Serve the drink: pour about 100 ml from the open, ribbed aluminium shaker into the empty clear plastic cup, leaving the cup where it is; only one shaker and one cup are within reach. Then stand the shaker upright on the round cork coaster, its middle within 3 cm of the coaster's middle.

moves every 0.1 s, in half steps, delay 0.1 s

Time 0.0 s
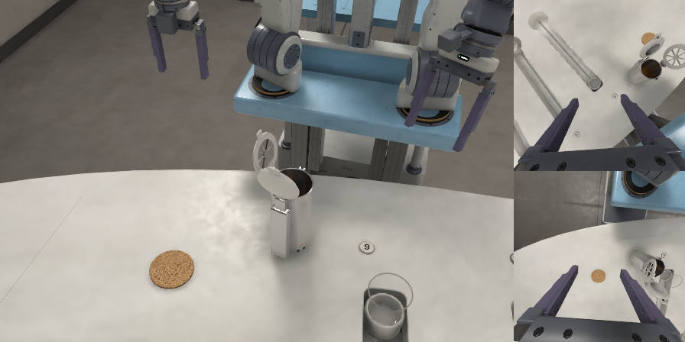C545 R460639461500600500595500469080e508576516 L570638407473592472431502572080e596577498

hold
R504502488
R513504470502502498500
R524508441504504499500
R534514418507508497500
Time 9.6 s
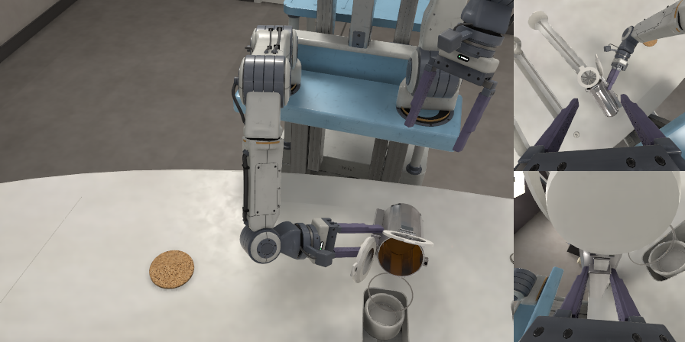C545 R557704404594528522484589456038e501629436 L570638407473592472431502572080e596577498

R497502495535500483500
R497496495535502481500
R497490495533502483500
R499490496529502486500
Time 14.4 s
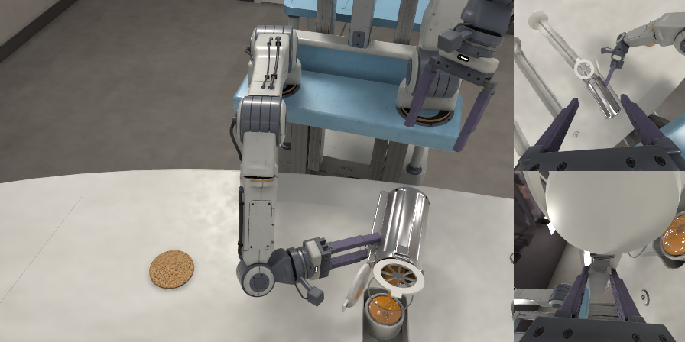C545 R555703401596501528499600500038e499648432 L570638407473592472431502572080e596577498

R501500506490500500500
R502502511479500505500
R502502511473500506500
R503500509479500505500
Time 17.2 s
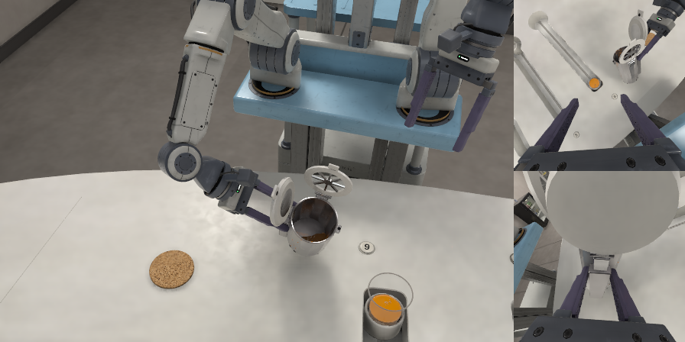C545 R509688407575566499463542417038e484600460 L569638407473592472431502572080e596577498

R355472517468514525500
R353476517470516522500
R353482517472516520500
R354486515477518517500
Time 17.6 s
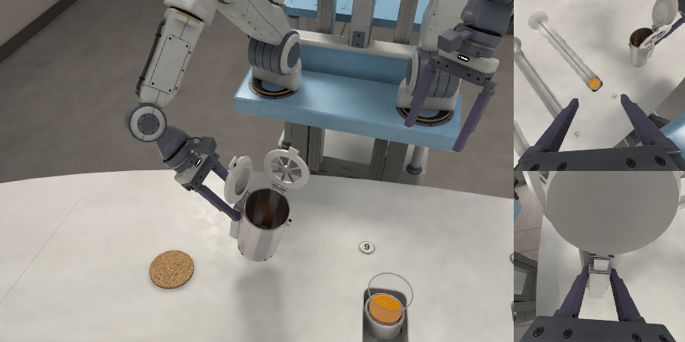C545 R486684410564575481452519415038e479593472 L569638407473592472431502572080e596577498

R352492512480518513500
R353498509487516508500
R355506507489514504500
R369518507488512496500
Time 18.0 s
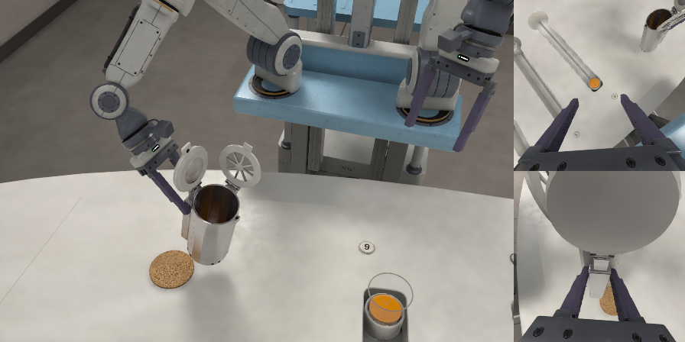C545 R463683412554577466443505418038e471594477 L569638407473592472431502572080e596577498

R387530508488510488500
R418538507486506484500
R446538505488504486500
R473526504491502491500
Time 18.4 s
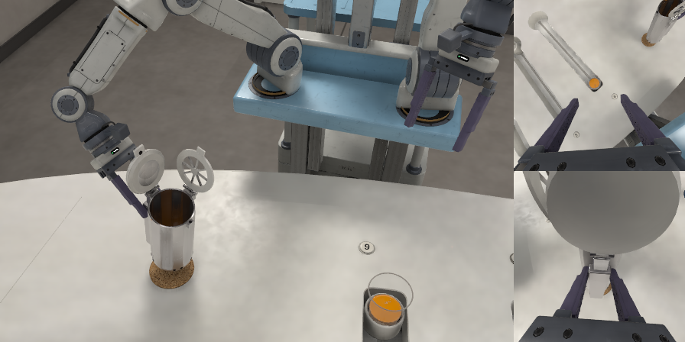C545 R443688413555572459438502421038e458603477 L569638407473592472431502572080e596577498

hold
hold
hold
hold
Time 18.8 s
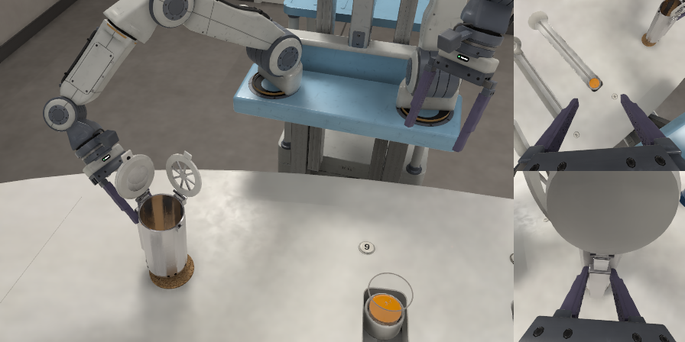C545 R440692413557569456438502422038e454607476 L569638407473592472431502572080e596577498

R497498504495500495500
R495502505489500490500
R493506507486500488500
R491510507486500486500
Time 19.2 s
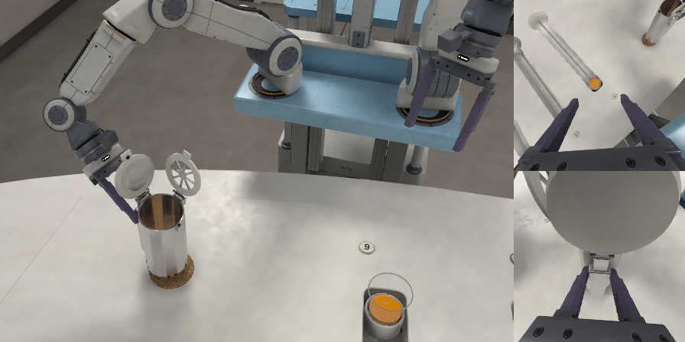C545 R440692413558567455438501422038e453608477 L569638407473592472431502572080e596577498

R493512507486500486500
R493512507488500486500
R495512507490500488500
R497512506493500491500
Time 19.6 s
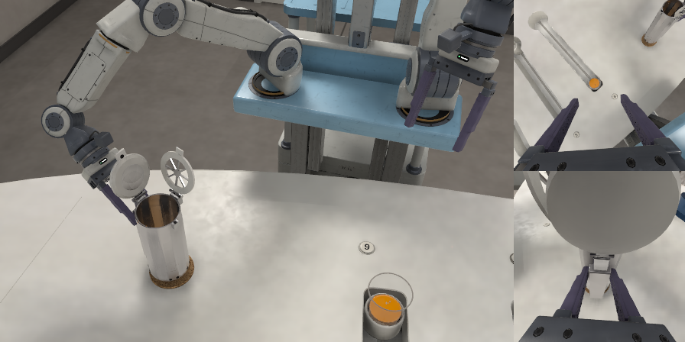C545 R438694414563560450438500422038e448613477 L569638407473592472431502572080e596577498

R497510504
R498510502
R500506500
hold
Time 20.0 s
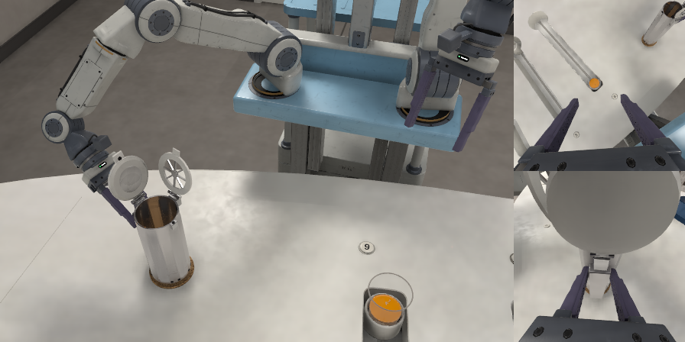C545 R438697415565557449438500422038e446616477 L569638407473592472431502572080e596577498

R500500502
hold
R500496502496500497500
hold
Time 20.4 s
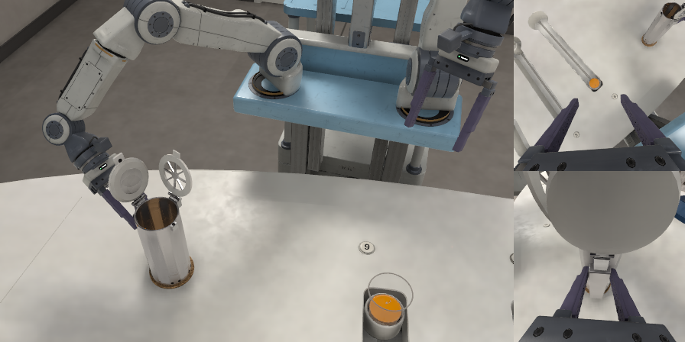C545 R438698415565557449438500422038e446616477 L569638407473592472431502572080e596577498

hold
hold
R502500500500500500540
R502500500500500500540
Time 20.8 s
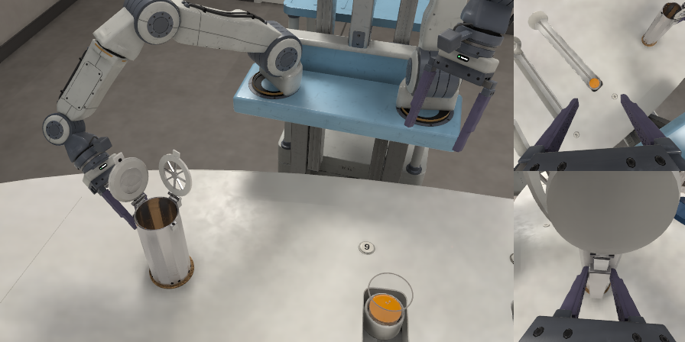C545 R438698415565556448438500422038e446616477 L569638407473592472431502572080e596577498

R500498500500500498540
R498502502500500498512
R498500502
R497496506
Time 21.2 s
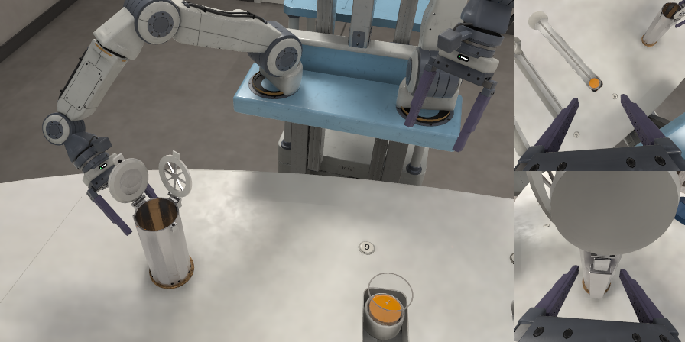C545 R438698415565556448438500422080e446616477 L569638407473592472431502572080e596577498

R488488510
R477478519
R465464529
R453454537
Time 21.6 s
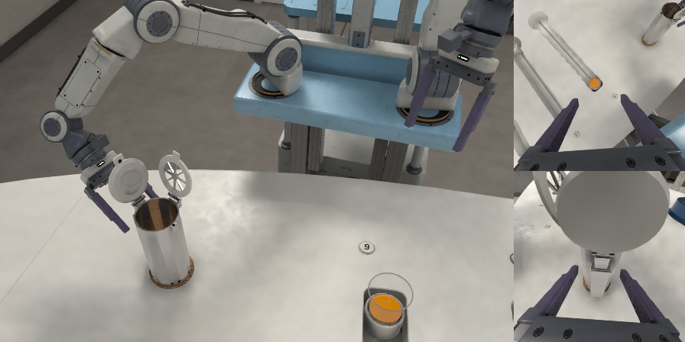C545 R436696416565556448438500422080e445616478 L570638407473592472431502572080e596577498

R446440546
R440430547
R444428548
R449430540
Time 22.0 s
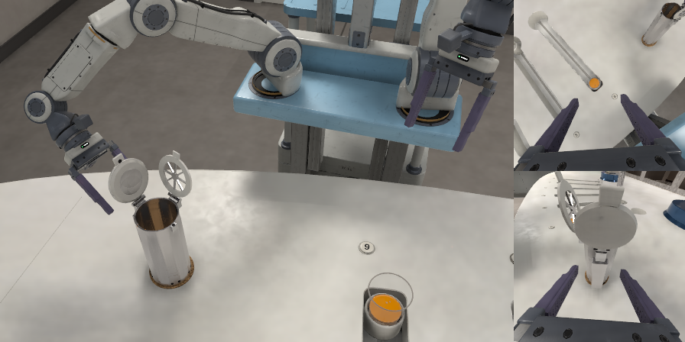C545 R428688423565556448438500422080e443615483 L569638407473592472431502572080e596577498

R460442532
R470454523
R483472516
hold
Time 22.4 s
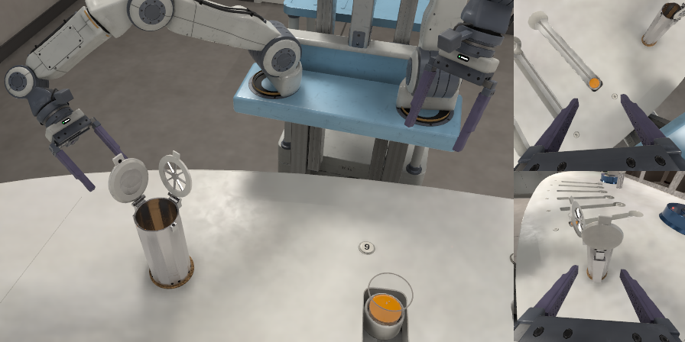C545 R421678428565556449438500422080e442614487 L570638407473592472431502572080e596577498

R497494504
hold
hold
hold
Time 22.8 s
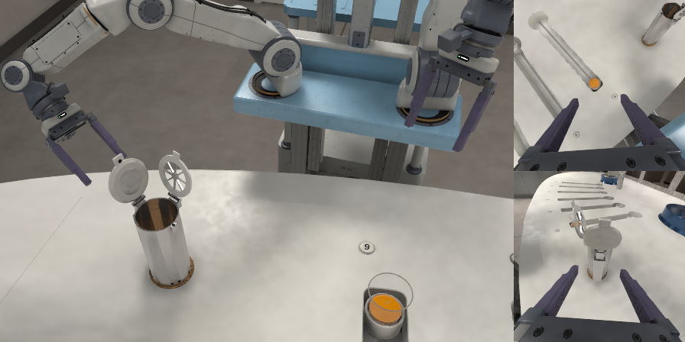C545 R420676429565556449438500422080e442614488 L569638407473592472431502572080e596577498

hold
hold
R500502498
hold
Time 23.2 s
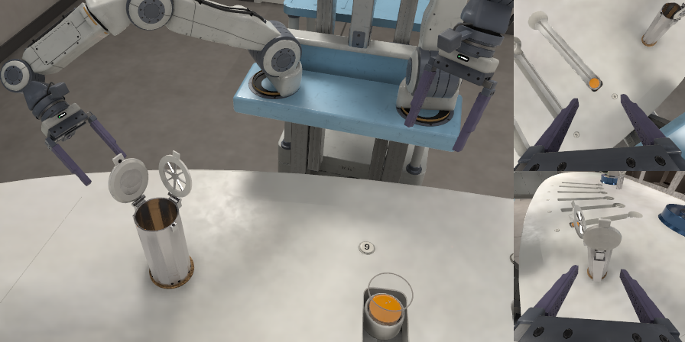C545 R420676429565556448438500422080e442614488 L569638407473592472431502572080e596577498

hold
hold
hold
hold
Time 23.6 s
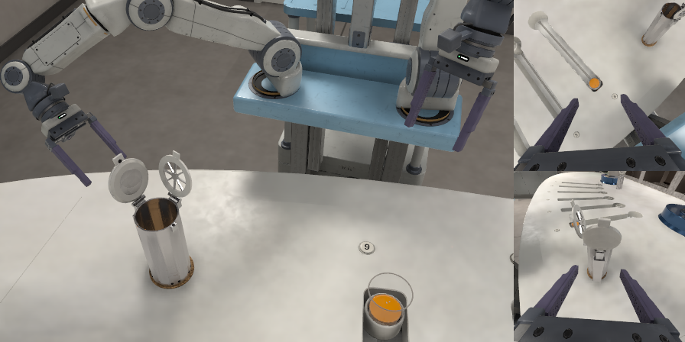C545 R420676429565556448438500422080e442614487 L570638407473592472431502572080e596577498

hold
hold
hold
hold
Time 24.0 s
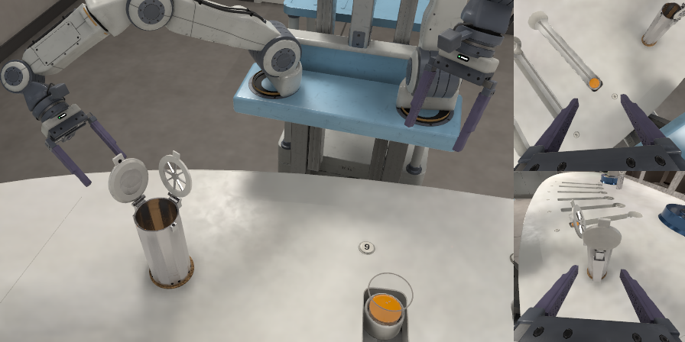C545 R420676429565556448438500422080e442614487 L570638407473592472431502572080e596577498

hold
hold
hold
hold
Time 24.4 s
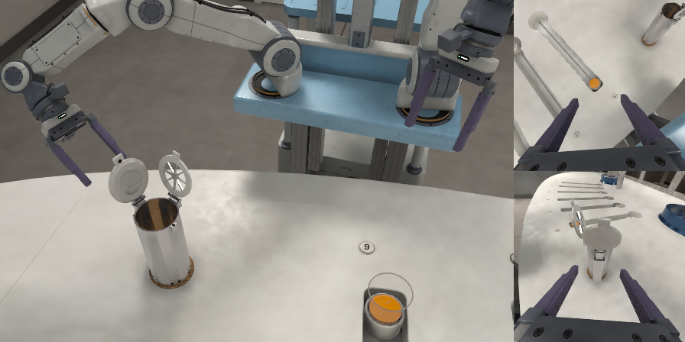C545 R420676429565556448438500422080e442614487 L570638407473592472431502572080e596577498

hold
hold
hold
hold
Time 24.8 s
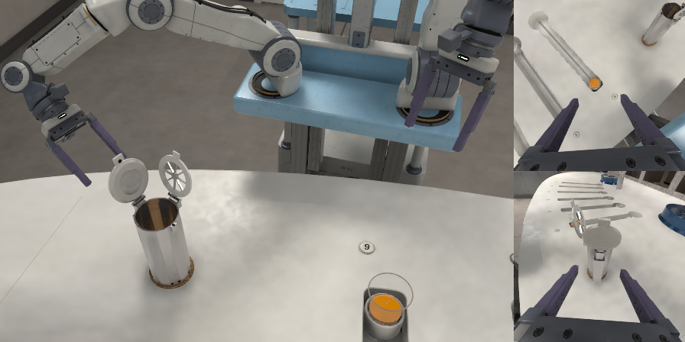C545 R420676429565556448438500422080e442614487 L570638407473592472431502572080e596577498

done
